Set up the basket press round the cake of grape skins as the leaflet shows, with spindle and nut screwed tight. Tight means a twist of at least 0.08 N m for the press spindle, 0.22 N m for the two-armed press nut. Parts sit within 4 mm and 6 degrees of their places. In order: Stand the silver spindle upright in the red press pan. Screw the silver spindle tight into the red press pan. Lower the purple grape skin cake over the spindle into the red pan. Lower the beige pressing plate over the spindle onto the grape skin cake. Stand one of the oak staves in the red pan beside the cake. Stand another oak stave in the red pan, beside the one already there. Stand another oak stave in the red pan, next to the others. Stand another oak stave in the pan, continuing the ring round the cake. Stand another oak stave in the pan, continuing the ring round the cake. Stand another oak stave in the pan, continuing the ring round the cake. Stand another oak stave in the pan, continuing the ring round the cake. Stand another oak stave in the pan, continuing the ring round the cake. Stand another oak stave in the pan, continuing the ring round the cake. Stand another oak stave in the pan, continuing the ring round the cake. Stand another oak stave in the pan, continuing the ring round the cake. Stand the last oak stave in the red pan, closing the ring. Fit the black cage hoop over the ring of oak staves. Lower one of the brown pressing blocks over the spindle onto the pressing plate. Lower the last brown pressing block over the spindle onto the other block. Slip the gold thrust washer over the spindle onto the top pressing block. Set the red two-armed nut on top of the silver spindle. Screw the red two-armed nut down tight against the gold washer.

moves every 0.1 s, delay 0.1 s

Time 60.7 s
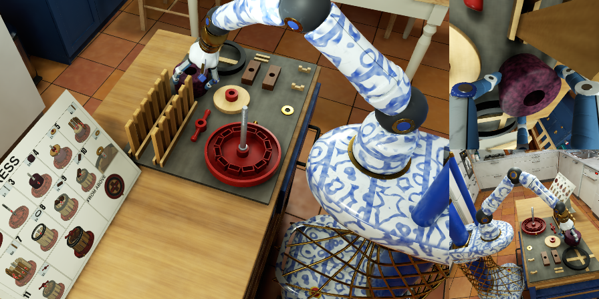C552 R479715496469593521422463551103t500451648i559529647m443527647e542611431

R500496500e511493512
R500490500500500501500i461485497
R500478499i461487497
R501466499t500514498m538487496
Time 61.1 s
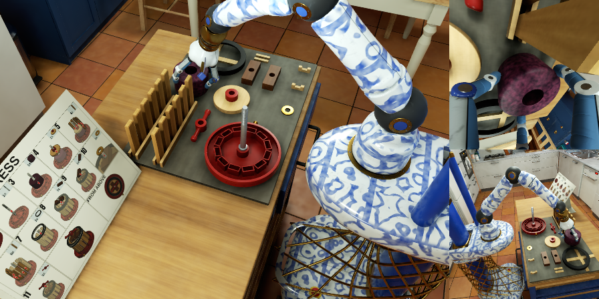C552 R479711496469593521422463551103t500449648i559527648m443526647e546608433

R502452498500501500500
R502442496i462489497m539489496
R503437495500502500500
R504437495
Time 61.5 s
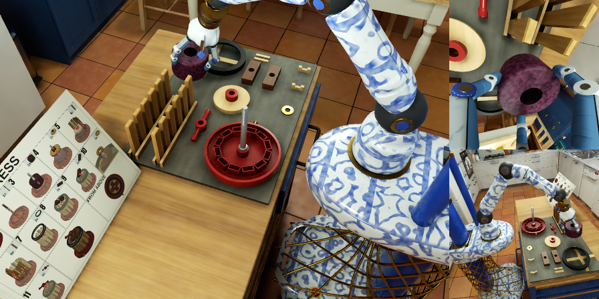C552 R480688494469593521423463552101t500450648i557527648m444525648e553600428

R505439491500502500500
R508442484500502500500t500512499
R515452471500502500500
R521464459500503500500
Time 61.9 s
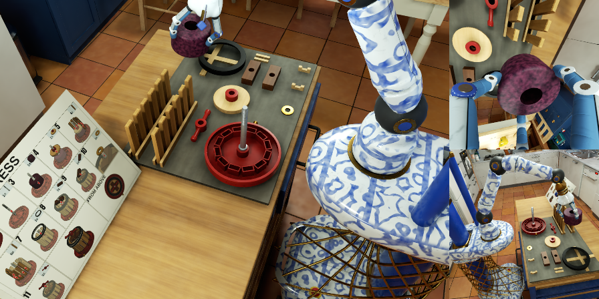C552 R484665487470593522425463554101t500451648i557527648m444525648e565593422

R526479452500503500500i461490497
R527490448500503500500
R528495447
R528497446499502499500
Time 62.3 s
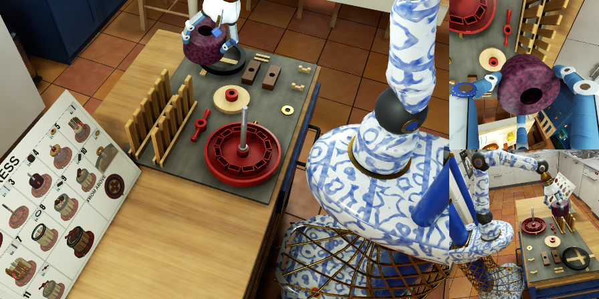C552 R496659465470592523427462557100t500451648i557527648m443525648e587585417

R528497446499503499500
R528497447500503499500
R528498448500502499500
R527499451499502500500
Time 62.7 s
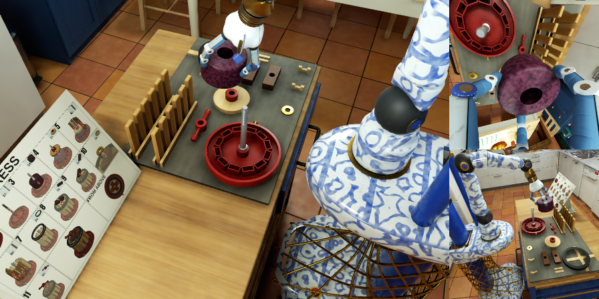C552 R508659443472593525430462560100t500451648i557527648m443525648e605585422

R524503455
R520505461499501499500m540489495
R516505469e508502506
R512504477
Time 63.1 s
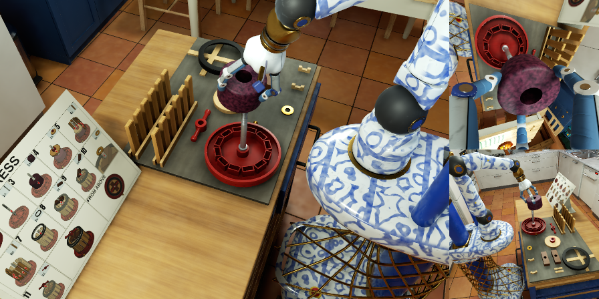C552 R517661426472593525431463562100t500451648i557527648m444525648e613586425

R507503488
R502500496500500500500t500511498
hold
Ri460490496
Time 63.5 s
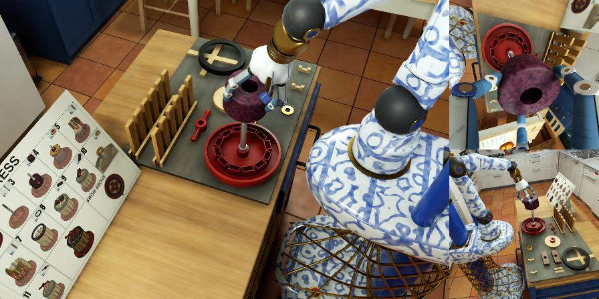C552 R518662423473593525431463562100t500451648i557527648m444525648e613586425

Rt500511499
R498501502497500497500
R497506503495500494500t500510499
R497512502m541489495
